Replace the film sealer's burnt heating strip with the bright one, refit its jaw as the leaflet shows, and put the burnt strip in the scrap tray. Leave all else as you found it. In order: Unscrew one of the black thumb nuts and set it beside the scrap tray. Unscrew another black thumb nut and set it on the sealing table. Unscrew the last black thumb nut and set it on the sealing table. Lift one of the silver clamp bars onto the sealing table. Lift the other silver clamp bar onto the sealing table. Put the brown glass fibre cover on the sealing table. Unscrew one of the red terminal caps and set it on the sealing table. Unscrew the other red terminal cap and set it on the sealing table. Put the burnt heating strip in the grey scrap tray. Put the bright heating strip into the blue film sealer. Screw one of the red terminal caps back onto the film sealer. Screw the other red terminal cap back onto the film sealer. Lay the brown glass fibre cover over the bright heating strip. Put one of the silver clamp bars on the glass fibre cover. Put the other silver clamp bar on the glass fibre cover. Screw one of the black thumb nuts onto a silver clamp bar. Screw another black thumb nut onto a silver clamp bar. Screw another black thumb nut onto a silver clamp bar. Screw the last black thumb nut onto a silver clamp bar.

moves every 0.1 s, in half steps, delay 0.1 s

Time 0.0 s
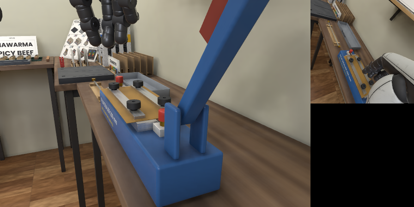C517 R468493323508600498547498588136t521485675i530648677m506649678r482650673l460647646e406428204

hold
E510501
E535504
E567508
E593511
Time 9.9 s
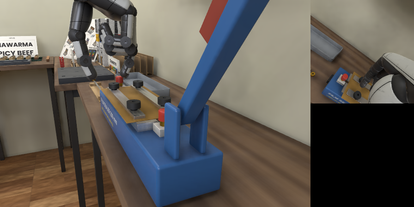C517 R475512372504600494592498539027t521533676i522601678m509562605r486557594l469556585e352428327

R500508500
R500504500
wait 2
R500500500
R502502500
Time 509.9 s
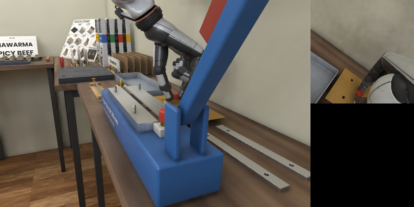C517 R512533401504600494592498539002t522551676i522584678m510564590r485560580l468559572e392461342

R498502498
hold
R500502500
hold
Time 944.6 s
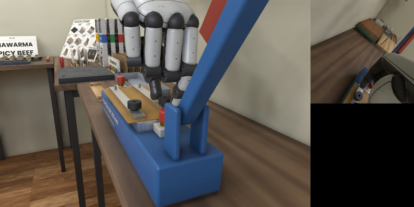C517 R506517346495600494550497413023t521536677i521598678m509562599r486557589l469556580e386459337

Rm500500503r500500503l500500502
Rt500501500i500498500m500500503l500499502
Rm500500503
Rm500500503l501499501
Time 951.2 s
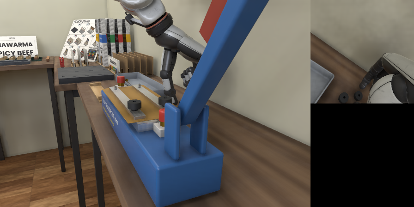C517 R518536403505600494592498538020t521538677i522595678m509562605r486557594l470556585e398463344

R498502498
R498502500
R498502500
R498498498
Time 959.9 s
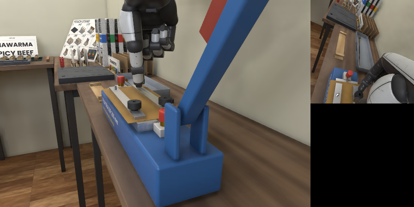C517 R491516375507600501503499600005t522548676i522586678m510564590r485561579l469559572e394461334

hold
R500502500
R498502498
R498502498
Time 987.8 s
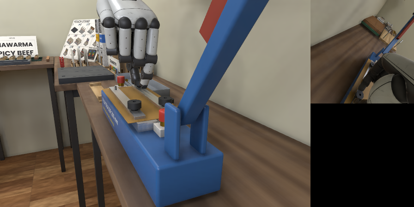C517 R493517379495600495548498412008t521546676i522587678m510564589r485561579l469559572e387460344

Rt501495500i500505500m500499502r500499502l500499502
Rt500495500i499506499m499501505
Ri499504500m499499506r500497508l500499506
Rm500496507r500498505l502496506
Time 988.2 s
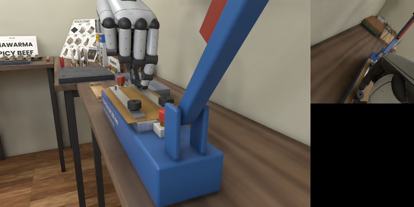C517 R493517379495600495548498412015t521541676i522592678m509563592r486560581l469558573e387460344

Rt500499500m500499509r501496506l501498507
R500496498t500499501m500500507r501498505l501499506
R500496498500496500500m500502505
R498498498500480500500m500500503r500500503
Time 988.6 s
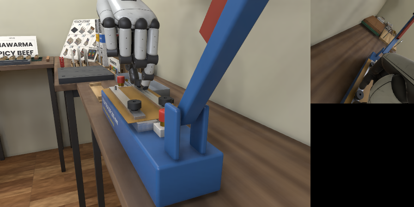C517 R493517379495600495548498412017t521539676i522595678m509561602r486556589l469555582e387460344

R498500498500458500500r499501502l500500501
R498496498500430500500r499501502
R498494498500412500500
R496494497502408498500
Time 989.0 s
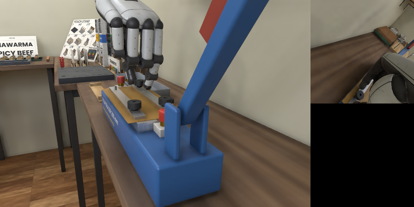C517 R493517379495600493572499431017t521539677i522594678m509561605r486557593l470555584e380458338

R496496497503412496500
R498496498503424496500
R498496498505434497500
R500496498505442497500
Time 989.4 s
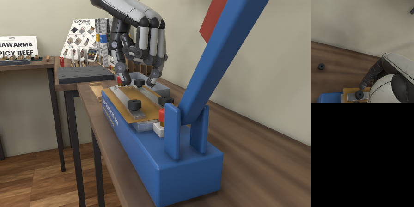C517 R491517378499600491599500488017t521539677i522594678m509561605r486557593l469555584e367458330

R500496498503444496500
R498498498502444498500
R498498498502444498500
R500498498504446499500
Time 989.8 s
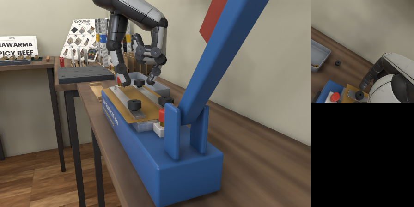C517 R490517378503600492595499532017t521539677i522594678m509561605r486557593l469555584e364458330

R500498498504444499500
R502498498502442500500
R502496498502444500500
R500498498502442500500
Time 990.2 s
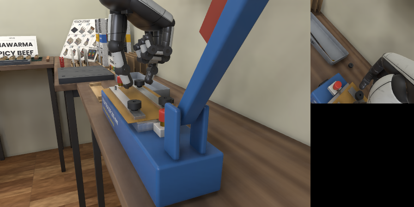C517 R490517377507600495573499568017t521539677i522594678m509561605r486557593l469555584e369458332

R500498498502434502500
R500500498502430502500
R502500498502430502500
R500500498502440502500
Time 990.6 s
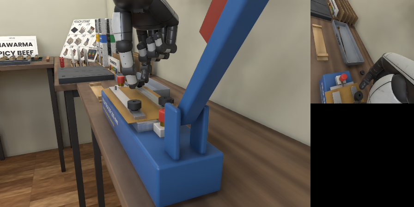C517 R490517376509600499534498594017t521539677i522594678m509561605r486557593l469555584e382458333

R500500500501456504500
hold
R500500500500494502500
hold
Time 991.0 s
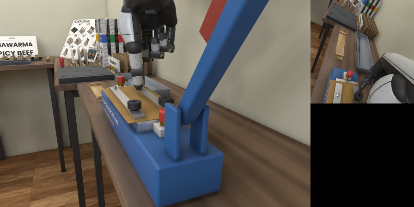C517 R491517375508600502502498600017t521539677i522594678m509561605r486557593l469555584e393460334

hold
Rt501506500i500495500
R498498498
Rt500506500i500494500
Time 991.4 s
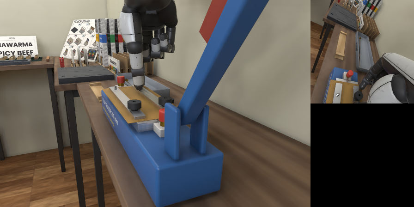C517 R491517375508600502502498600015t521541677i522593678m509561605r486557593l469555584e394461334

Rt500505500i500494500
R498498500t500501500i501494500m500501501
Rt500502499i500498499
Rt500506498i500495498m500500499
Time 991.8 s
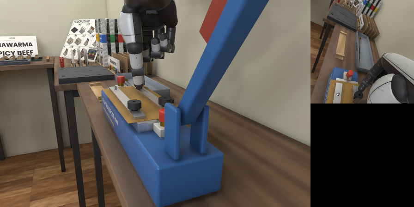C517 R491517375508600502502498600008t521545677i522587679m509562605r486557593l469555584e394460334

Rt501510497i501492497m500500496r500501496l501501497
Rt501512497i502490497m500499495r500500496l501501496
Rm500500495r500500496
R498498500500510500500m500500495r500500496l501501496
R498498500500530500500m500500496r500501496
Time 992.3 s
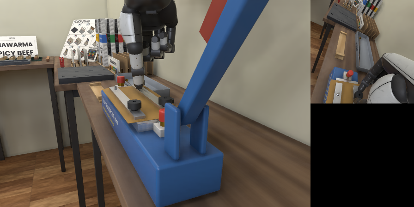C517 R491517375508600502502498600006t522547677i522586678m509562600r486557589l470556581e394461334

R498496500500548500500m500500496r500501496l501501497
R498496500500562500500m500500496r500501496l500501497
R498498500500570498500m500500496r500501496l500501497
R498498500501570496500t504510497m500500496r500501496l500501497
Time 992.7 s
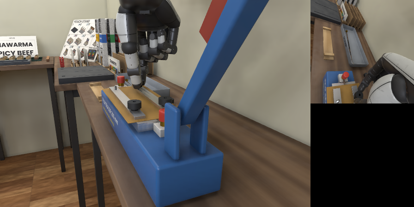C517 R491517376506600499534499594005t520547676i523585678m510562595r486558584l470558576e384459334

R498496500499566496500m500501496r500501497l500501497
R498496500499560496500
R496496499499558496500m500501498r499502499
R496498499498556498500
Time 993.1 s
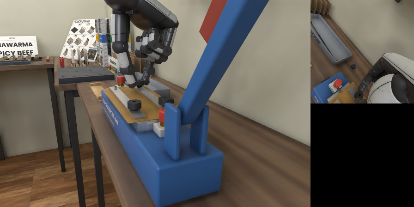C517 R490517377505600496574499567006t520547676i523585678m510563590r486559580l469559573e370458332

R498498502498554498500
R498496502498554498500
R498498500498554498500
R498498500498556500500
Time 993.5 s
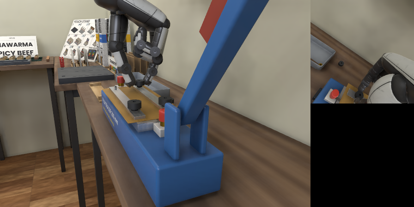C517 R490517377503600494595499532006t520548676i523586678m510564589r486560580l469559572e364458330

R498498500498556500500
R500498500498558500500
R500498500498566500500
R500498500498576500500
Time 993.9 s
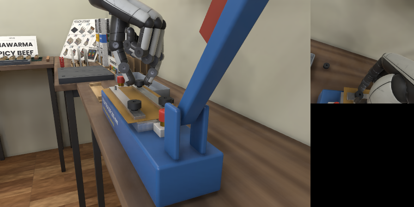C517 R491517378501600494599499490005t521548676i523586678m510564589r486560580l469559572e366458330

R500498500498584502500
R500498500498594502500
R500498500496586501500
R500500500495568503500
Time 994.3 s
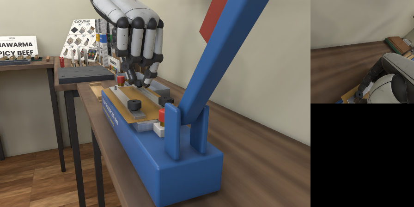C517 R492517378497600495575499434005t522548676i523586678m510564589r486560580l469559572e377458336

R500500500497540504500
hold
R500498500500504502500t504509498r500501499
hold
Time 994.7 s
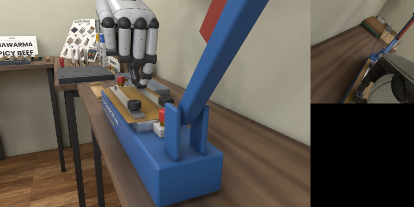C517 R493517378495600495549498413005t521548676i523586678m510564589r486560580l469559572e387460343

Rt503508498
Rt501504499i500495499
Rt499500500i500501500r500499500
Rt500499500
Rt500498500i500501500
R498500498t501498500i500502500
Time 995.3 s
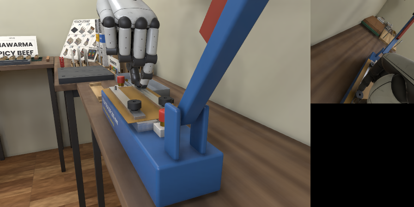C517 R493517379495600495548498412007t521547676i522587678m510564589r486560580l469559572e387460344

Rt501497500i500503500r500501500
Rt500494500i499505500m500500503r500500504l500499502
Rm499498510r500498505l501497508
Rt500496500m499499507r500497510l500498505
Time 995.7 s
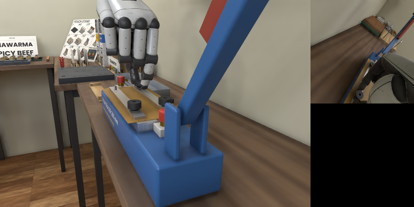C517 R493517378494600495548498412015t521542676i522592678m510563591r486560582l469558574e387460344

Rm500497507l501497505
Rm500498506r500500505l501498504
R498498498r500500503
R498498498500486500500r500500503l501500503
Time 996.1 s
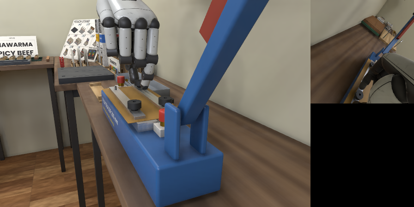C517 R493517378494600495548498412016t521539676i522594678m509559601r486557591l470555581e387460344

R500498498500466500500m500501502
R500496498500442500500l500501502
R498496498500420498500m500501502
R498496498502412498500m500501502
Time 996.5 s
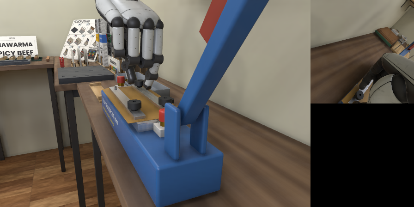C517 R493517379495600493574499432017t521539676i522594678m509560603r486557594l470555584e382458339

R498496498502414498500m499502502
R498496498503418496500
R496496497505430497500
R498496498505440497500
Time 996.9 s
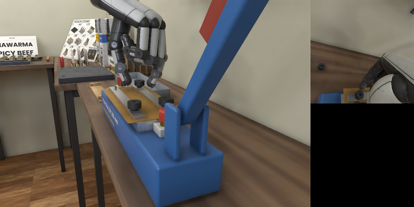C517 R491517378499600491599500489017t521539676i522594678m509562605r486557594l470556585e368458331

R500496498503444496500
R501496496503444496500
R501496496502444498500
R501496496502446498500
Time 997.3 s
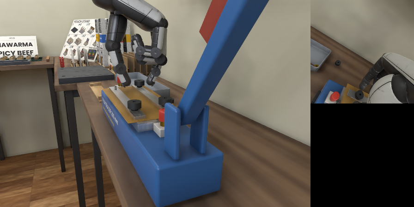C517 R490517378503600492596499527018t521539676i522594678m508562605r486557594l470556585e364458330

R500498498504446499500
R500498498504444501500
R500498500502442500500
R500498500502442500500
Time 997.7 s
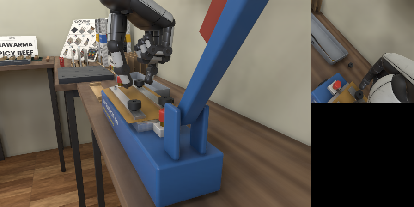C517 R490517377506600495574499568018t521539676i522594678m508562605r486557594l470556585e368458332

R500498500502438500500
R502498498502432502500
R502498498502430502500
R502500498502436502500
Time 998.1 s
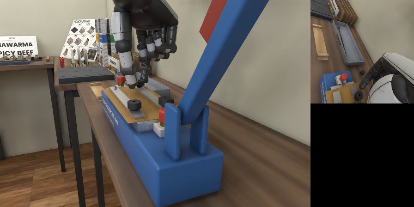C517 R490516376509600499534498594018t521539676i522594678m508562605r486557594l470556585e380458333

R500500500502446502500
R500500500499468504500
R500500500499488504500
hold
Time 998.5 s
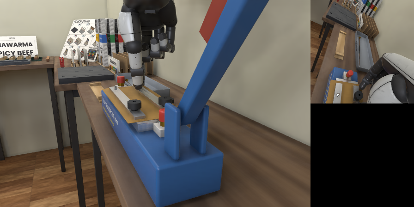C517 R491517375508600501502498600018t521539676i522594678m508562605r486557594l470556585e393460334

hold
Rt500501501i500497500
Rt500504501i500494500
Rt500505500i500494500
Rt500506500i500493500
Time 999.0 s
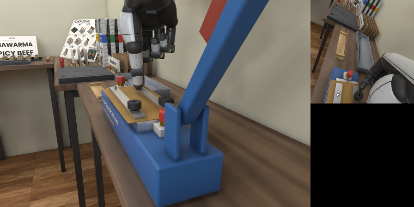C517 R491517375507600502502498600015t522540677i522591679m508562605r486557594l470556585e394461334

Rt500506500i501494500
Rt500505500i500496500
Rt500503499i500495499
Rt500506497i501492497m500500497r500500498l500500498
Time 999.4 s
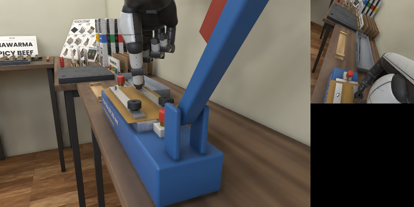C517 R491517375507600502502498600007t522545677i522586679m508562606r486557594l470556585e394461334

Rt501510497i502488496m501499495r500500496l501500496
Rt501510497m501500495r500500496l501501496
R498498498500502500500m500500495r500500496l501501496
R498498498500518500500m500500496r500500496l501501496
R498498498500538500500m500500496r500501496
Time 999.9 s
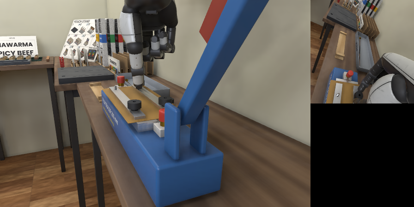C517 R491517375507600501502498600006t522546676i522585678m509562600r486557589l470556580e394461334

R498498498500558498500m500500496r500501496l500501497
R498498498500568498500m500500496r499501496l500501497
R496498497500572498500m500500496r499501496l500501497
R498498498499568496500m500500496l500501497
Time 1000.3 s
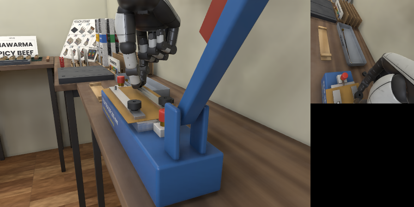C517 R490517376506600499540499592006t520546676i523585678m509563594r486558584l470558575e382458333

R498498500499562496500t503509498m500501496r500502498l499501498
R498498498499558496500
R498498498498558498500r500502498
R498498500498556498500
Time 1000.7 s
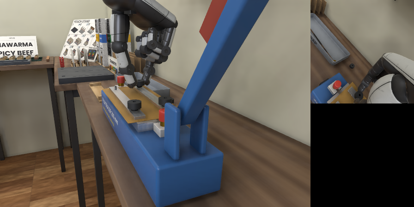C517 R490517377505600496578499563006t520547676i523585678m509563590r486560580l469559573e369458332

R498500500498556498500
R498500500498554498500
R498498500498556500500
R498500500498556500500
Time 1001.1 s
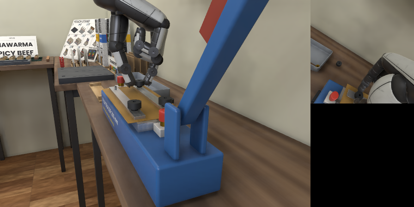C517 R491517378503600494597499526006t520547676i523585678m509564589r486561579l468559572e364458330

R498500500498556500500
R498498500498564500500
R498500500498572500500t504509498
R498500502498580502500
